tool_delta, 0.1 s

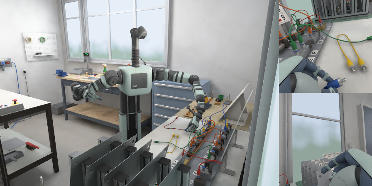R -241 313 1100, 88 41 -25, -4 -46 -89, 17, tips 12 19 105, 13 60 105, 5 37 62, -8 34 55. L 335 600 1263, -62 79 0, 0 0 100, 2, tips 12 -28 104, 15 -49 106, 5 -37 56, -8 -33 51. Base. Camera 632, 0 25 97, 100 1 0

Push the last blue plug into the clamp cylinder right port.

R500500500500500500499t500500500i499500500m500500500r500500500 L519501482500500500498t502494499i499508497m500500498r500500498
